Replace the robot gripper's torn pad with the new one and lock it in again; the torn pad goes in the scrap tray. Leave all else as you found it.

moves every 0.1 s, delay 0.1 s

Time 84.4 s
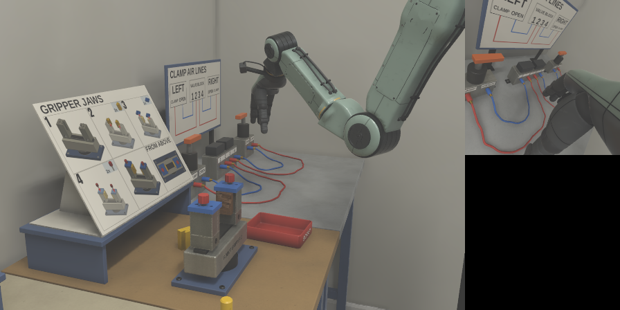C514 R520563595496600503487497599115t519487648i527625649m505626650r484626645e578553509

hold
Rm500498500
Ri497500500m500477498r500488501
Ri495500500m501448482r500451492
Ri494500499m502437455r502431465
Ri495500499m502457451r503444438
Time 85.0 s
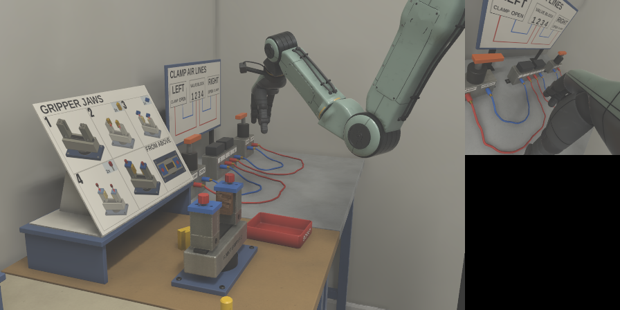C514 R520563595496600503487497599097t519487648i523624649m506582638r483588642e578553509

Rm502483467r504476447
hold
Rm500499492
hold
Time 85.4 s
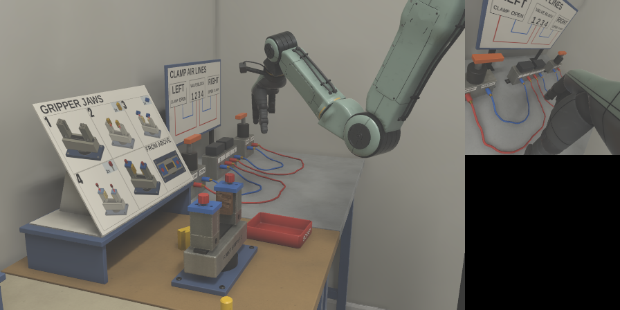C514 R520563595496600503487497599080t520487647i520620650m508553595r487549581e578553509

B496500500
B485500500
B471500500
B460500500
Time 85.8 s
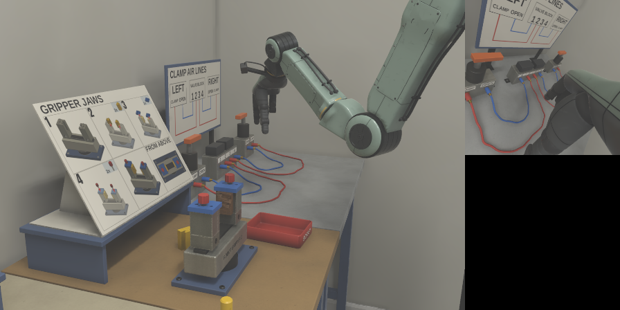C514 R523564595497600503487497599080t520487647i520620650m508553590r487549580e585553509

B453500500
B452500500
B455500500
B463500500
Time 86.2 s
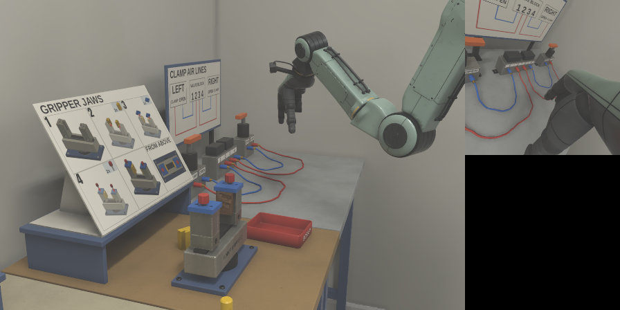C514 R545563595496600503487497599080t520487647i520620650m508553590r487549580e605553510

B476500500
B490500500
hold
hold
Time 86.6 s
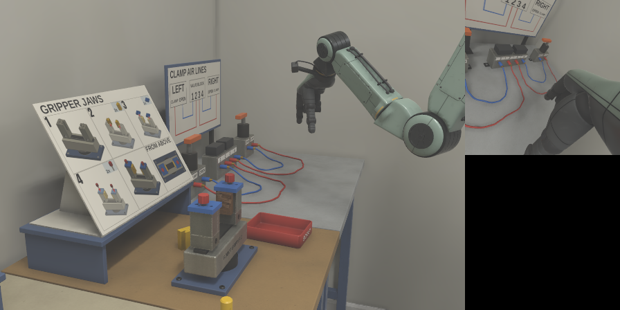C514 R554563596496600503487497599080t520487647i520620650m508553590r487549580e612553510

hold
hold
hold
hold
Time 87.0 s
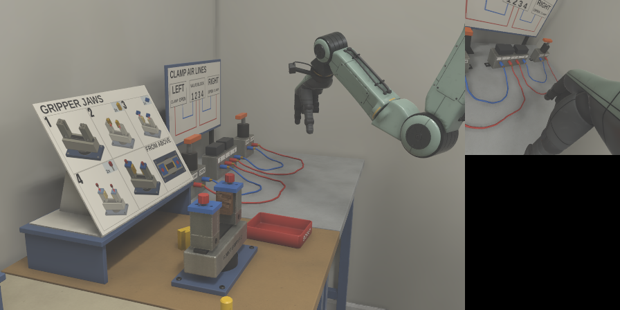C514 R554563596496600503487497599080t520487647i520620650m508553590r487549580e611553510

hold
R493500491499496502500t500502501i499500500
R488499480498491504500t500505501i500496500
R483499470497486506500t500508501i500493500
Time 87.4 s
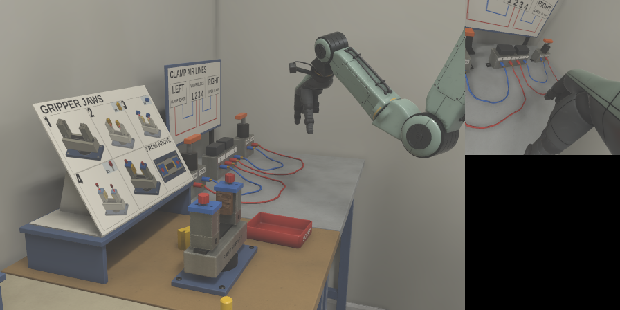C514 R551563593494600502483497598079t520488648i519619650m508553590r487549580e612554508

R478499462496482508500t500510501i501491500
R474498458495481509500t500509500i500491499
R472499457494480509500t500506499i500491500
R472499458494480509500t500506499i500491500
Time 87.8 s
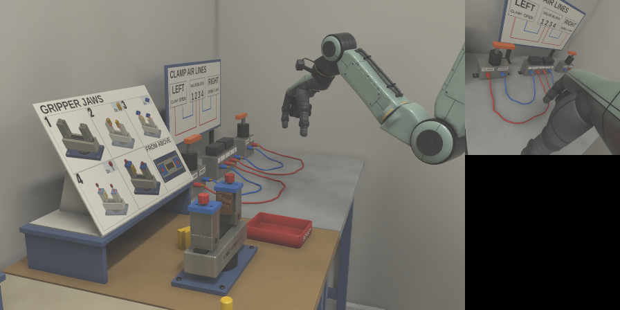C514 R542562578485599495461499592062t520500650i520608650m508553590r487549580e615556504

R473499458494480509500t500508500i500490500
R473499457493481508500t500510500i500489500
R472499457493481507500t500510500i500489500
R471499457493482507500t500510500i500494500
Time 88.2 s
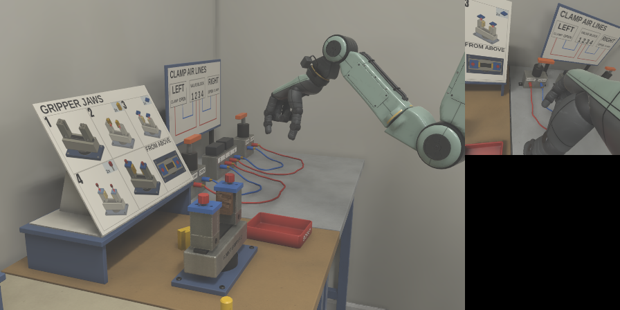C514 R529562557477595479433500575044t520510649i520594650m508553590r487549580e616557500

R471499458492482506500t500510500i500495500
R471499458492482505500t500510500i500496500
R471499458492483505500t500502499i500496499r500500499
R472499458492484505500t501514497i502482496m500500497r500500497
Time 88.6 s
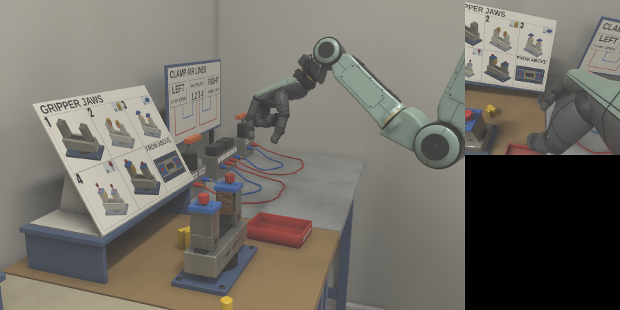C514 R516561537477590463416501554028t520523649i520587650m508552590r487549580e613556500

R474499461492485505500t500501500i500499500m501500500r499500500
R479500469494488504500i499503501m500500501r500500501
R485501479496492503500t499498501i498508502
R492501490497496501500
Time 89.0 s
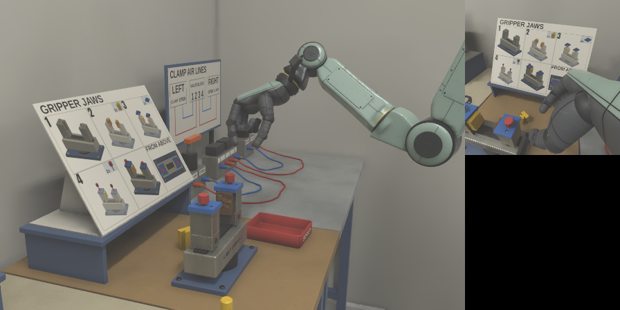C514 R506561522481585451407500536024t520525649i520584650m508552589r487549580e609555500

R498500497
hold
hold
R497505492
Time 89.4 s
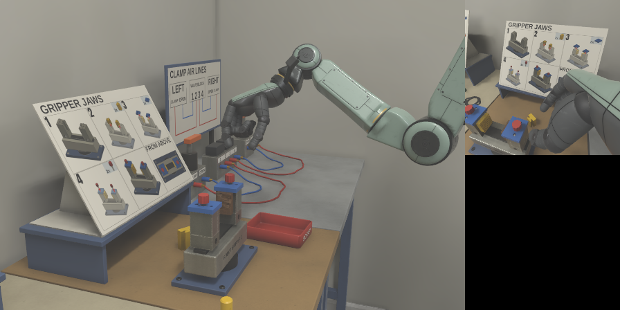C514 R505561520482584448406500534023t519527648i519585650m508552590r487549580e608554500

R493511484
R489516475
R487519470t500502500i500497500
R490521476t500505500i501494500
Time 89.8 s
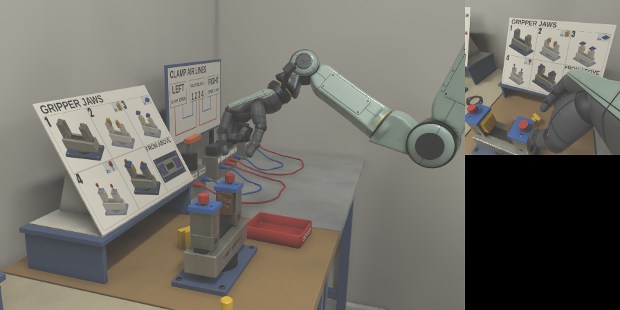C514 R502565514482584448406501534023t519527648i519585650m508552590r487549580e609555497

R494521485500499501500i501493500
R497520493t500504500i501493500
R499518498t500503500i501494500
R501511499t500503500i501494500
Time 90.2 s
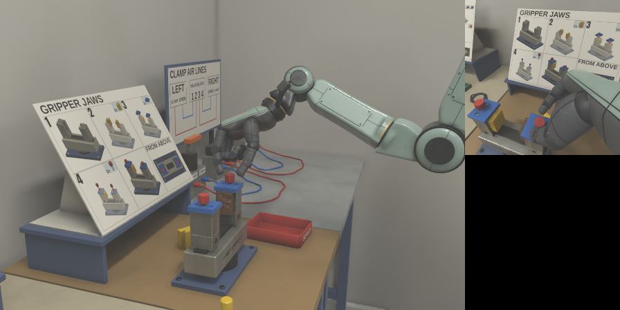C514 R499575506482584448405500533014t520532648i521577650m508552590r487549580e612557493

Rt500504500i500494500
R500500500t500504500i500499499
Rt500504500
Rt500499500i500497499
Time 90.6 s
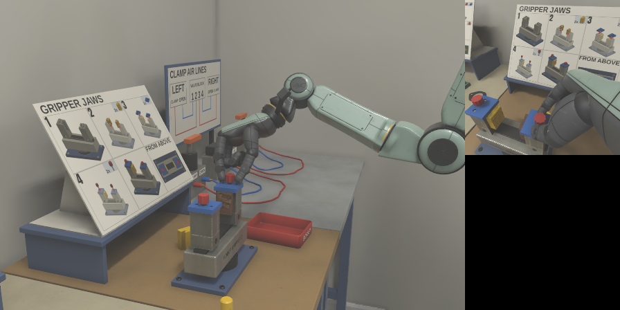C514 R499577506482584448406500533008t520536649i521574650m508552590r487549580e612557492

Rt500508498i501488497m500500498r500500498
Rt501517495i503479494m500500496r500500496
Rt502525492i505473490
Rm500500496r500500496
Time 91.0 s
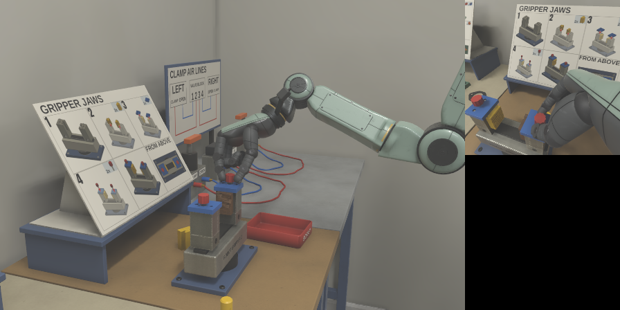C514 R498577506482584448406500533006t520537648i521572650m508553587r487549577e612557492

R501498500m500500496r500500497
R501495500t503524491m500500496r500500497
R500493500m500500496r500500497
R500491500
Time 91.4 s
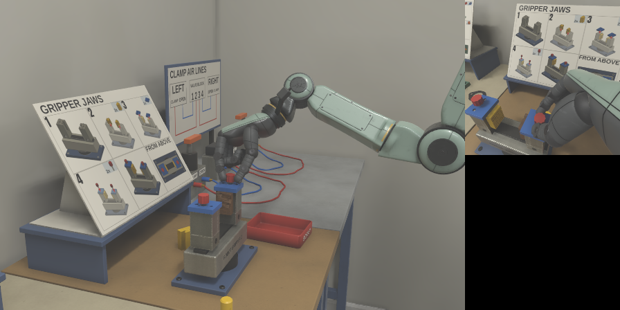C514 R499577506482584448406500533005t519538648i524572651m508553582r487549573e612557492

R500490501t505523492m500500496r500501497
R500490501
R500490501
R501489502t507523492m500501498r499501498
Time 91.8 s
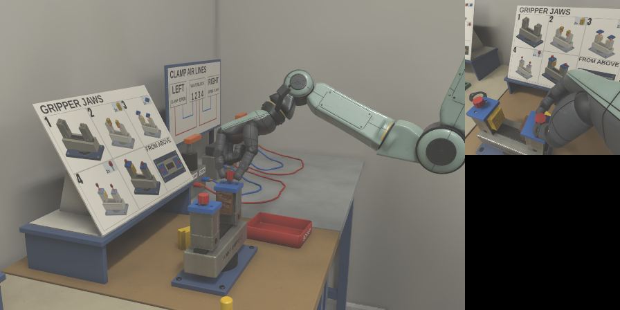C514 R499575506482584448406500533004t517539648i524572651m508553578r487550570e612557493

R501493502
hold
hold
Rt507523492r500501499
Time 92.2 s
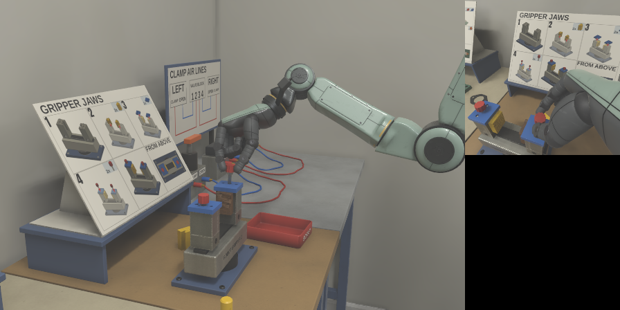C514 R499571506482584448406500533005t519538648i525572651m508554576r486551568e611556493

hold
hold
R500504499t503512497i500487496
Rt499500500i500499500
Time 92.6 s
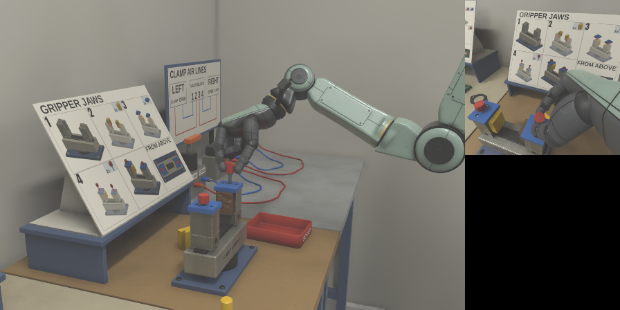C514 R499572506482584448406500533005t520538648i525572651m508554576r486552567e611556493

Rt499500500i500501500
Rt499500500
Rt499500499i500500499
Rt500499499i500500499
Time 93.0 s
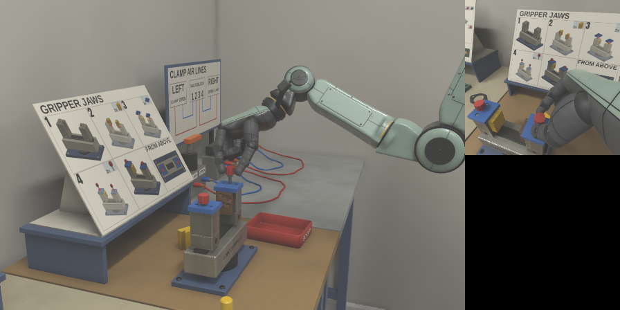C514 R499573506482584448406500533008t520536648i524574651m508554576r486552567e611557493

R500501500t500495500i500505500m500500501r500499501
R500502499t500491501i498511500m500499506r500498506
R500503499t500489501i496512500m500500507r501497508
R500504499t500489500i496510499m500500507r501498508
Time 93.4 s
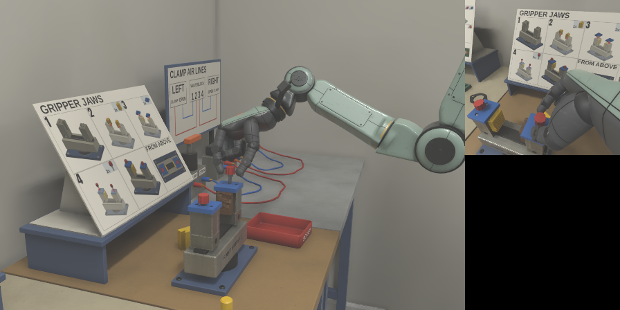C514 R499573506482584448406500533019t519529649i523582651m508553580r486550571e612557493

R500506499t500490500i497509500m500500507r500499506
R499507499t500490500i499510500m500499506r500500504
R499508498t500490500i499510500
R499510498t501494500i500506500m500500502r500500501
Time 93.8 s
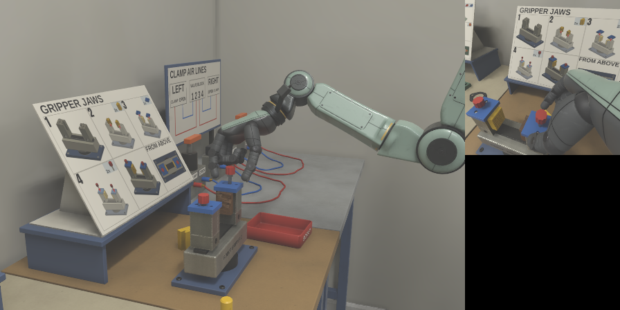C514 R499576506482584448406500533036t519518649i520593650m508552588r487548578e612557493

R499511498t500498500r500500501
R499509498t500505500i500498500
R500506499t500507500i500496500
R500504499i500495500
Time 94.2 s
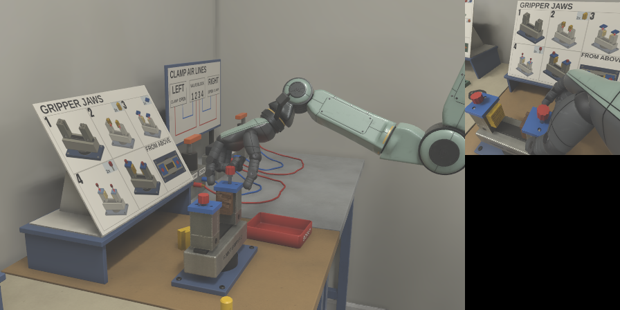C514 R498580505482584448406500533043t519514649i519599650m508552589r487548580e613557492

Rt500504500i500495500
R500500500t500504500i500495500
Ri500494500
Rt500503500i500494500
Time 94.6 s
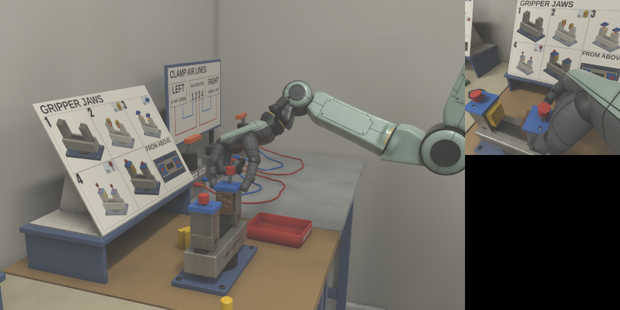C514 R498581504482584448406500533033t519520649i520592650m508552589r487548580e613557492

Rt500502500i500496500
Rt501508499i501492498m500500497r500500498
Rt501514498i502486497m500500496r500500496
Rt501515497i502485497m500500496
R500498500t501516497i501485497m500500496r500500496
R500490500m500500496r500500497
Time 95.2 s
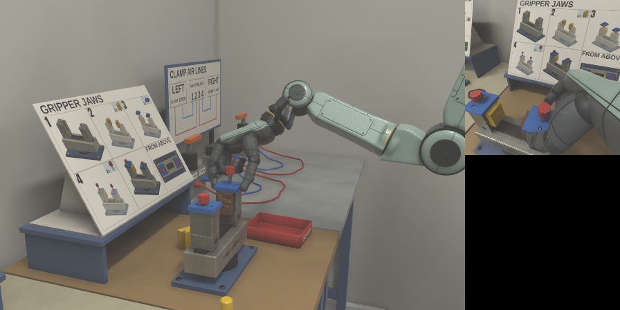C514 R498581505482584448406500533030t519522649i520589650m508553586r487548576e613557492

R502481499m500500496r500500497
R509479496m500500496r500501497
R518482492
R531489487i502484498m500500497r500501497
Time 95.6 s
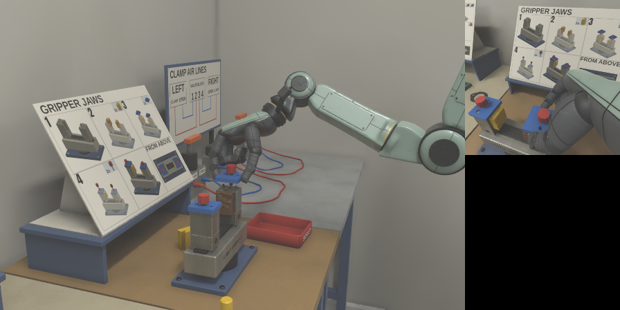C514 R501574503482584449406500533030t519522648i519589650m508553580r487549572e615558491

R542497483
R545502480m500501498r500501497
R544507480
R538520484
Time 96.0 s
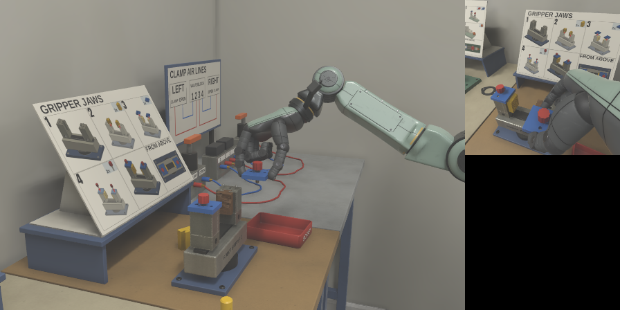C514 R516572497481584449406499533030t519522648i519589650m508553577r487550569e628560485

R529533488m500501499r500502499
R517542493
R507547497
R502550499
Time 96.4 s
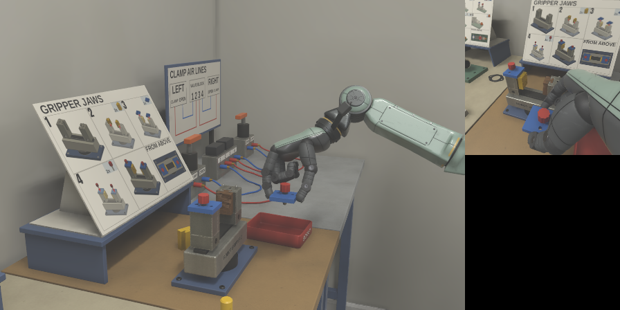C514 R529585492482584449406500533031t519522648i519589650m508554576r487552567e643560477

R500550500
R500547500
R500542500
R500533500
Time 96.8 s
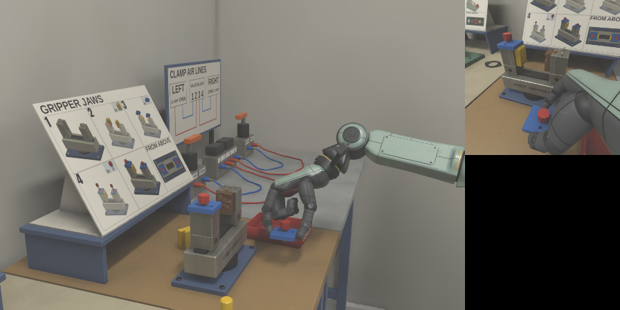C514 R529609491482583448405500533031t519522648i519589650m508554576r487552567e645560476

R500524501
R500518500
R500515500
R500509500
